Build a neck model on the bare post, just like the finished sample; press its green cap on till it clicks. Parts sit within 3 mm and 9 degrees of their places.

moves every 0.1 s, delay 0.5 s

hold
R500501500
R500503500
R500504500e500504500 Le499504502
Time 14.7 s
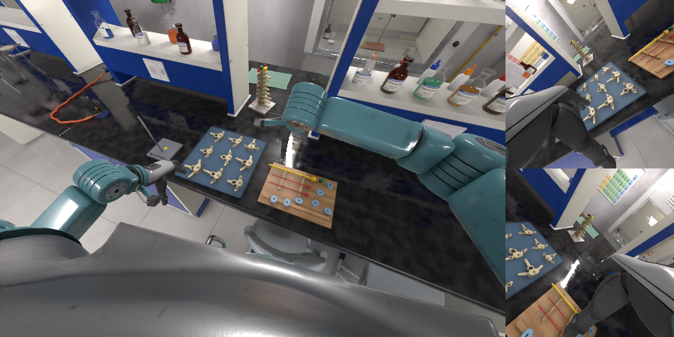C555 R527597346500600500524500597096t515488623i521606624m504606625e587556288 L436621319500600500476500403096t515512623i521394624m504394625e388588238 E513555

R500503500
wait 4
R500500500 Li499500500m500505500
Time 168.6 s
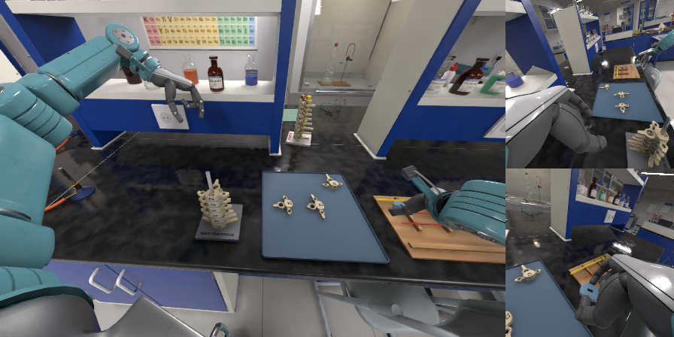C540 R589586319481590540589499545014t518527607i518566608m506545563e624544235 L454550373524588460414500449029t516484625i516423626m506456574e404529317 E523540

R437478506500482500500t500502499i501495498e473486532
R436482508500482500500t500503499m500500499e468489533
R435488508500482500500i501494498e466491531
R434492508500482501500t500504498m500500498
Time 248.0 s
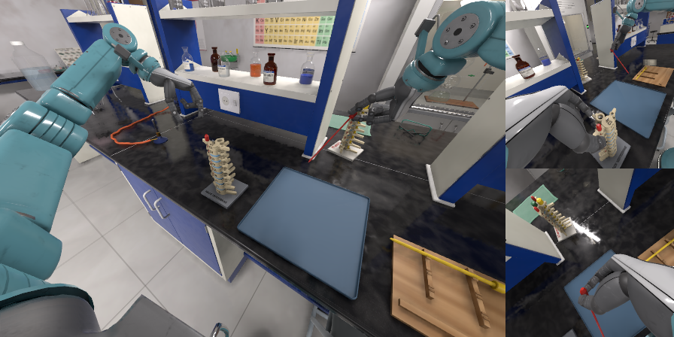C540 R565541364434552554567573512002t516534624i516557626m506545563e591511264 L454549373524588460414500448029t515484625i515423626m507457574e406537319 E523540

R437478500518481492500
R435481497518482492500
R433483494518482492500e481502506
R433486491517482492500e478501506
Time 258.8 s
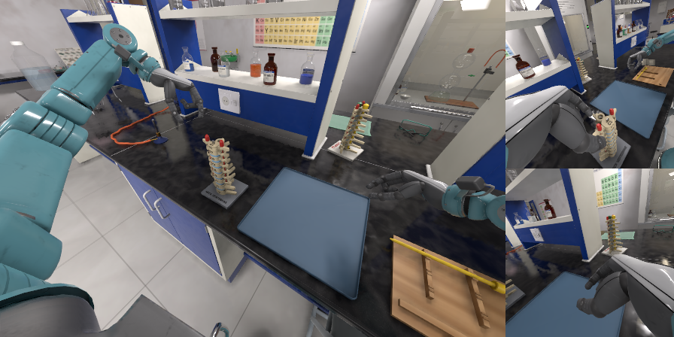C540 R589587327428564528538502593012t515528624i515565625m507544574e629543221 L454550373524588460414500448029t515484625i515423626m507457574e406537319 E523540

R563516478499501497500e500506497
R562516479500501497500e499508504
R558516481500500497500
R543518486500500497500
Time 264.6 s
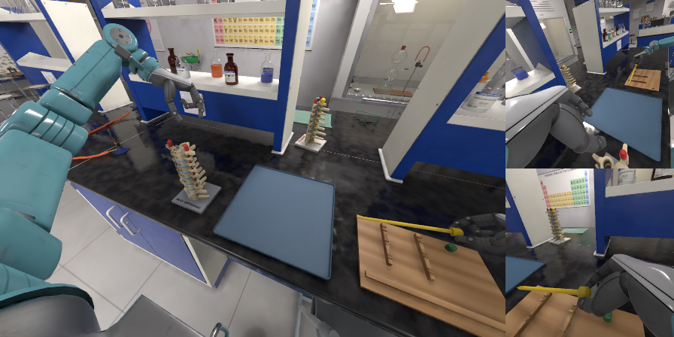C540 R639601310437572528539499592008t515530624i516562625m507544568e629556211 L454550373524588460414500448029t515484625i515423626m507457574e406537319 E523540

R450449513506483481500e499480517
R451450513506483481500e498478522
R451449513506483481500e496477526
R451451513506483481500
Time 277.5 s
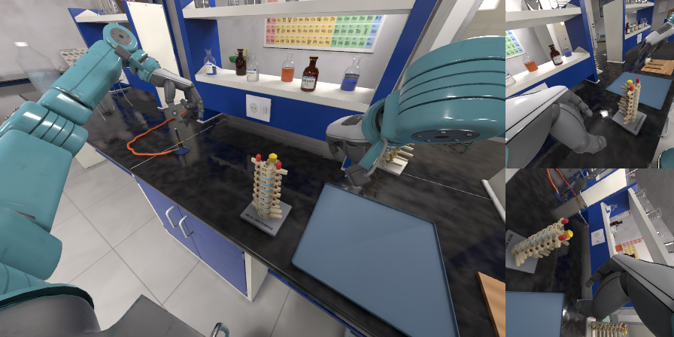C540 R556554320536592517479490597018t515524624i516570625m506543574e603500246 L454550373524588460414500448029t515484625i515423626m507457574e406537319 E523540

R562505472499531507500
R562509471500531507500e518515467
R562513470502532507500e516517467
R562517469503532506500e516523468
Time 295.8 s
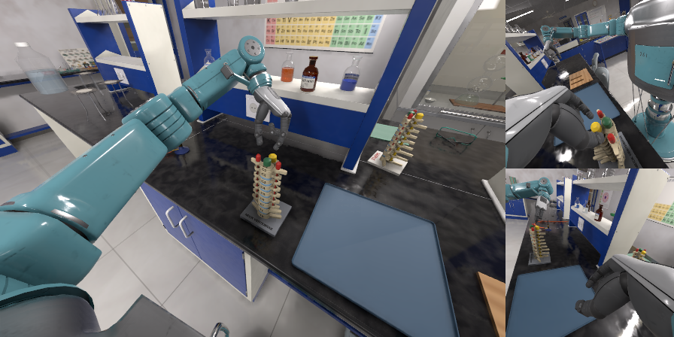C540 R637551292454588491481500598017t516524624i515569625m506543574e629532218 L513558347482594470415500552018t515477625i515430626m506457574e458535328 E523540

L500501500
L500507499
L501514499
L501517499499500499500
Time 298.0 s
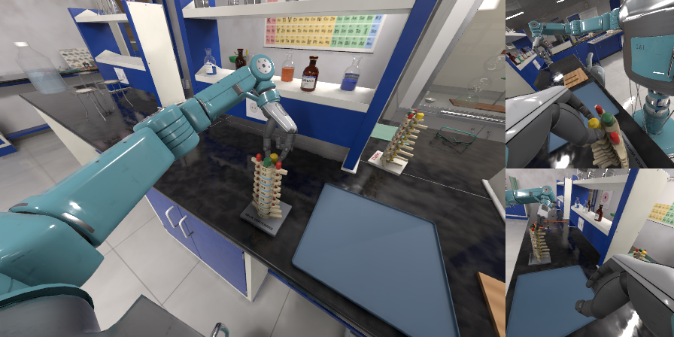C540 R637550292454588491481500598017t516524624i515569625m506543574e629532218 L516567346481594471416500555009t515471625i515437626m506457574e458541329 E523540

Lm500500497
hold
Lm500500497
L500498500
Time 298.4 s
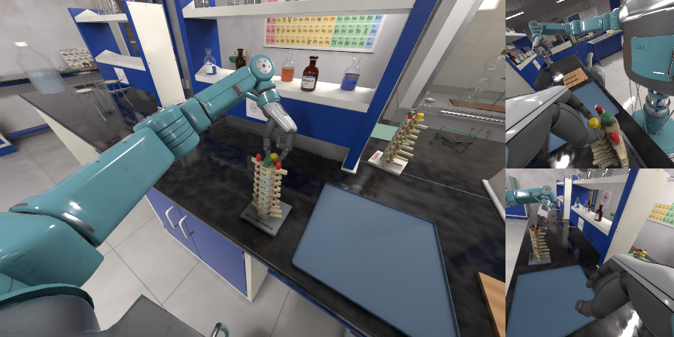C540 R637550292454588491481500598017t516524624i515569625m506543574e629532218 L516567346481594471416500555008t515470624i516437625m507456570e458541329 E523540

L500497500m500500497
L500497500
hold
L499500500m500499498
L499502501
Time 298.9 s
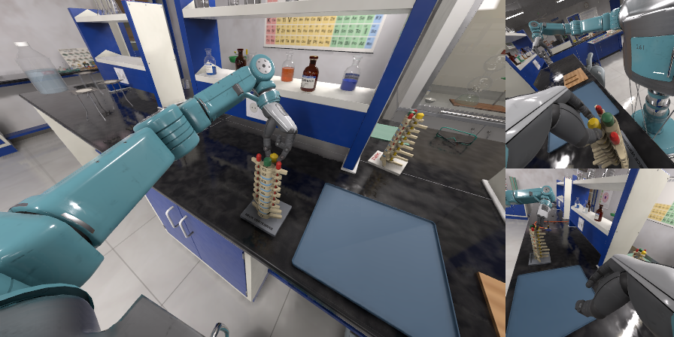C540 R637550292454588491481500598017t516524624i515569625m506543574e629532218 L515567346481594471416500555008t515470624i516437625m507456566e458541329 E523540

L500503501
hold
hold
hold
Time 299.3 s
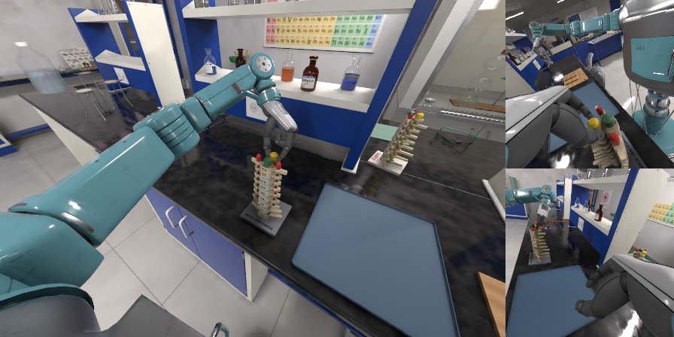C540 R637550292454588491481500598017t516524624i515569625m506543574e629532218 L515566346481594471416500555008t515470624i516437625m507456564e458540329 E523540

L500498500
L500497500
L499498501
L498500501
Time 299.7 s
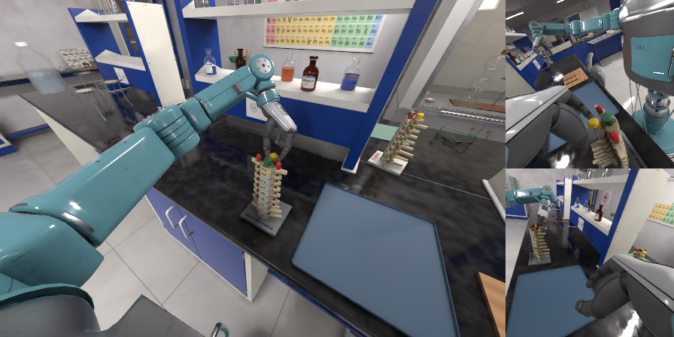C540 R637550292454588491481500598017t516524624i515569625m506543574e629532218 L515567346481594471416500555008t515470624i516437625m507455563e458541329 E523540

L498501501
L499502500
L500502500
hold
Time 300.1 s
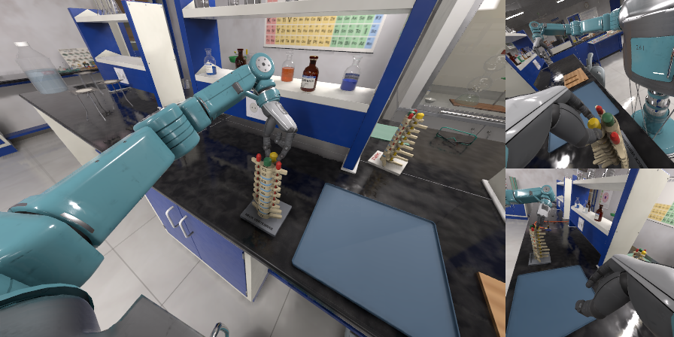C540 R637550292454588491481500598017t516524624i515569625m506543574e629532218 L515567346481594471416500555008t515470624i516437625m507455563e458540329 E523540

hold
hold
Lt501494499i501505499
Lt499500500i500501500
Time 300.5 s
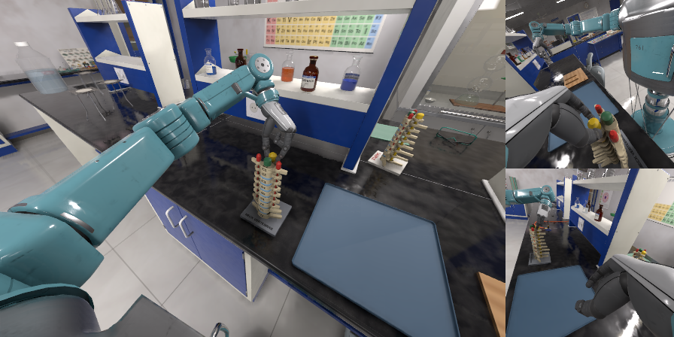C540 R637550292454588491481500598017t516524624i515569625m506543574e629532218 L515567347481594471416500555008t515470624i516437625m507455563e457541329 E523540

L500499500t500501500i500499500
Lt500502500i500498500
Lt500502500i500498500
L500499500t500502500i500497500
L500492499t501504500i500495500m500501504
L499484499m500502507
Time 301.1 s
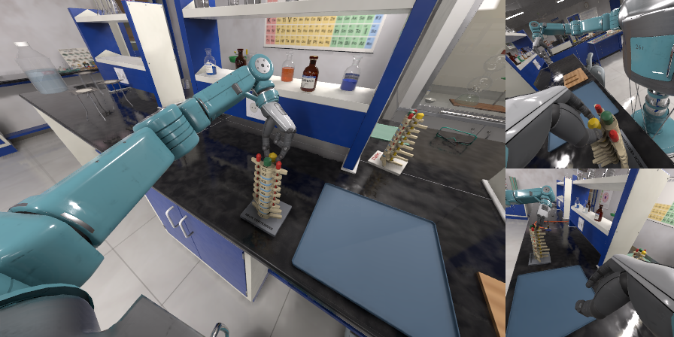C540 R637550292454588491481500598017t516524624i515569625m506543574e629532218 L515567347481594471416500555010t515471625i516436626m507455563e458541329 E523540

L493477500t500503500i499498500m500502507
L485474501m500500506
L469478503m500499505e476486503
L457486504m500500502e460487502
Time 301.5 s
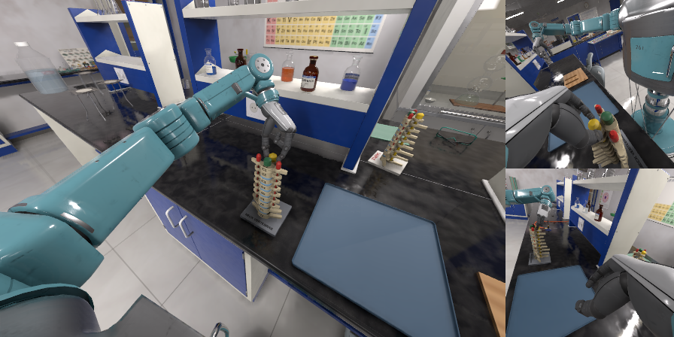C540 R637550292454588491481500598017t516524624i515569625m506543574e629532218 L515567347481594471416500555014t515473625i516433626m507455563e458540329 E523540

L458491504m499499502e463489501
L467493503
L480495501
L489498501m500500501
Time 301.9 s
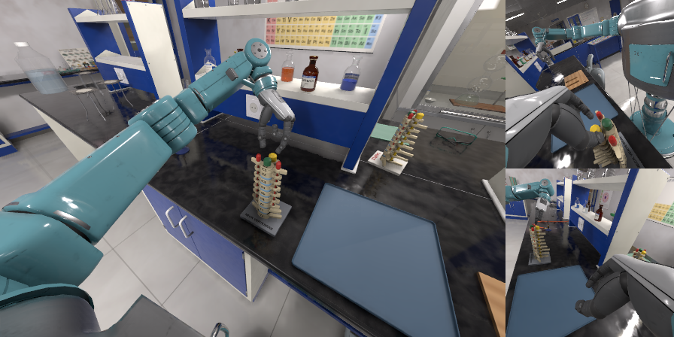C540 R637550292454588491481500598017t516524624i515569625m506543574e629532218 L510557347481594472416500555018t515476625i515430626m507457571e453535329 E523540

hold
L499500500
hold
hold
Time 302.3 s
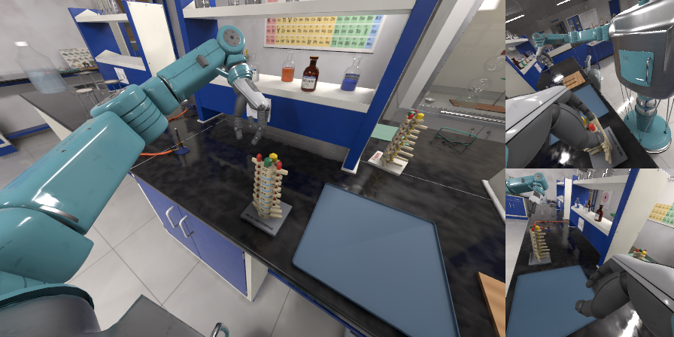C540 R637551292454588491481500598017t516524624i515569625m506543574e629532218 L494553348482594472416500555018t515477625i515430626m506456574e441532329 E523540

Rt500497500i500504500 L492498502t500501500i500498500
Rt500491500i500509500 L483495505t500507500i500493500
Rt500486500i500514500 L471492507t500512500i500488500e482487496
Rt500483500i500516500e501500500 L463491509t500517500i500484500e477476493
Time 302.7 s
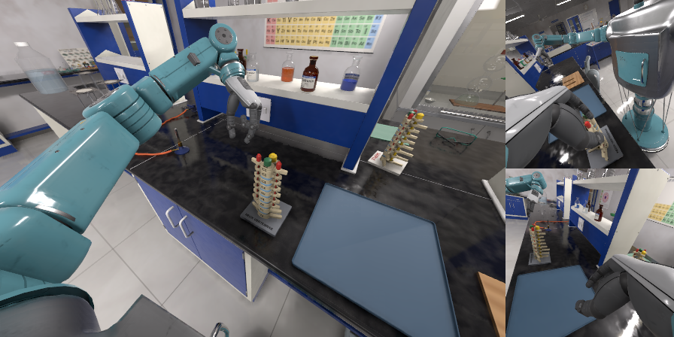C540 R637551292454588491481500598017t516524624i515569625m506543574e629532218 L492553348481594471416500555018t515477625i515430626m506457574e440533329 E523540

Rt500483500i500516500 L461490510t500518500i500483500e480471491
L462490510e486468490
L469491508e492469489
L476492506e499472491
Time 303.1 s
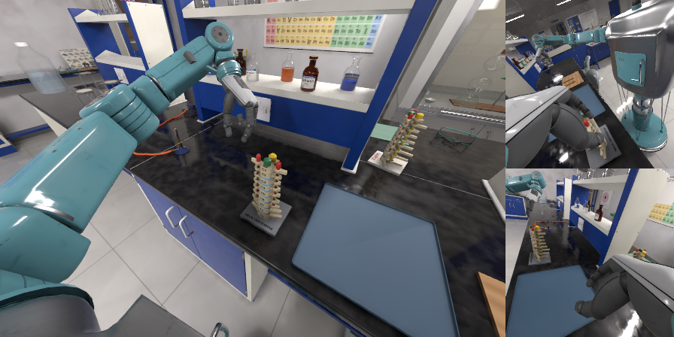C540 R637551292454588491481500598026t516519624i515575625m506543574e629532218 L488551350481594471416500555024t515480625i515426626m506457574e436530328 E523540

L483495504e503480494
L489497503e503488496
L495500501e501495498
hold
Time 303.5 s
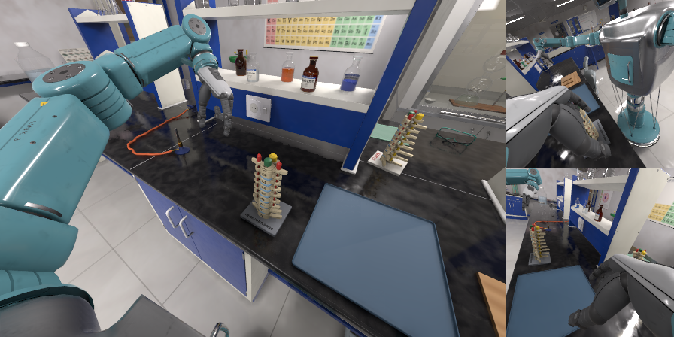C540 R637551292454588491481500598053t515500625i515593625m506543574e629532218 L471547354482594471416500555052t515499625i515407626m506457574e429518324 E523540

hold
hold
hold
L500500500
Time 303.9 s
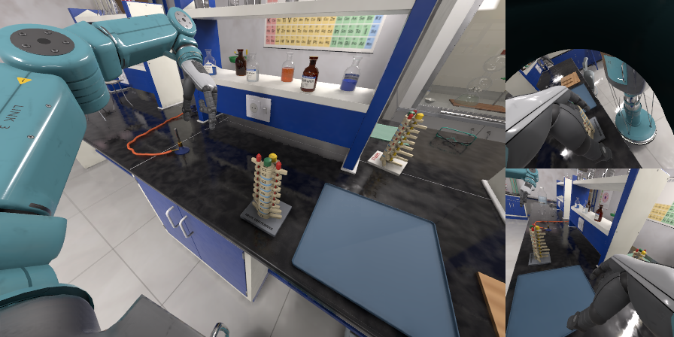C540 R637551292454588491481500598054t515499624i515594625m506543574e629533218 L465545356482594471416500555054t515500625i515407626m506457574e430512322 E523540

hold
hold
hold
hold
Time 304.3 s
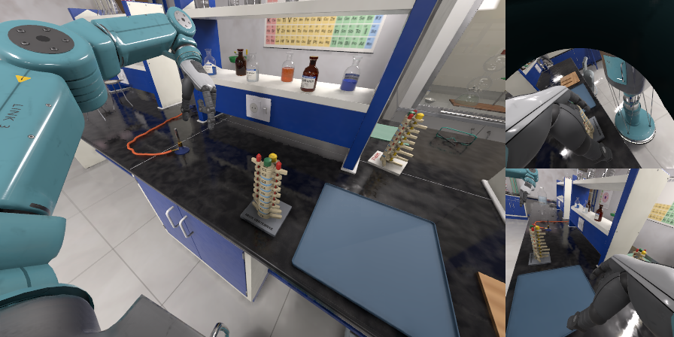C540 R637551292454588491481500598054t515499624i515594625m506543574e629532218 L465545356481594471416500555054t515500625i515407626m506457574e430512322 E523540

hold
hold
hold
hold
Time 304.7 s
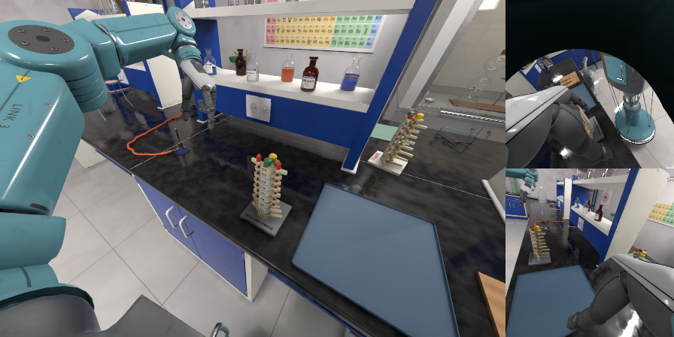C540 R637551292454588491481500598054t515499624i515594625m506543574e629532218 L465545356481594471416500555054t515500625i515407626m506457574e430512322 E523540

hold
hold
hold
hold
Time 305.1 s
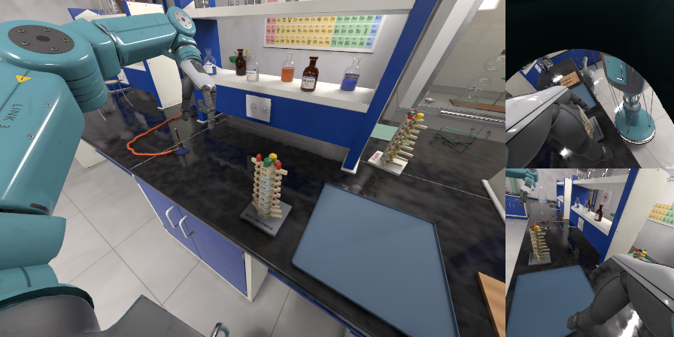C540 R637551292454588491481500598054t515499624i515594625m506543574e629532218 L465545356481594471416500555054t515500625i515407626m506457574e430512322 E523540

done
